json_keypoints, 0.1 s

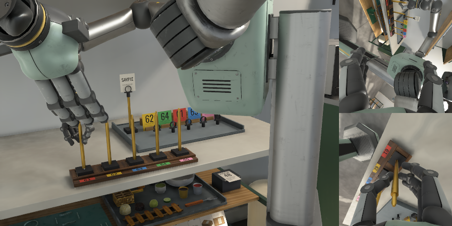R 552 -121 141, -4 1 -100, 99 -16 -4, 7, tips 0 -12 145, 23 22 146, 0 12 142, -23 22 146. L 206 367 450, 11 -88 -47, 24 -44 87, 126, tips 0 76 145, 23 -74 147, 0 -74 147, -23 -74 147. Base. Camera -89 827 527, 32 -91 -27, -95 -32 -3
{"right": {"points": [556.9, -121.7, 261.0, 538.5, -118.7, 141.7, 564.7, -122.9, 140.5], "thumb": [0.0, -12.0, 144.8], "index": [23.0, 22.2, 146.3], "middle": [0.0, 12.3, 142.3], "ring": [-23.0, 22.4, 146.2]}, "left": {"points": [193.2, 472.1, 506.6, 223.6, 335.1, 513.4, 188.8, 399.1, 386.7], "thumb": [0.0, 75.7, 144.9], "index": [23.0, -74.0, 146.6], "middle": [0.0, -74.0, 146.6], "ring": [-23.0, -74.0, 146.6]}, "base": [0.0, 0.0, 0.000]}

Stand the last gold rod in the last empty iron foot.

{"right": {"points": [556.6, -121.5, 260.6, 541.5, -119.4, 141.1, 561.2, -122.5, 140.2], "thumb": [0.0, -11.6, 142.8], "index": [23.0, 21.7, 146.7], "middle": [0.0, 8.8, 139.3], "ring": [-23.0, 21.9, 146.5]}, "left": {"points": [193.1, 472.3, 506.5, 223.5, 335.3, 513.2, 188.7, 399.4, 386.6], "index": [23.0, -74.1, 146.5], "middle": [0.0, -74.1, 146.5], "ring": [-23.0, -74.1, 146.5]}, "base": [0.0, -0.1, 0.000]}
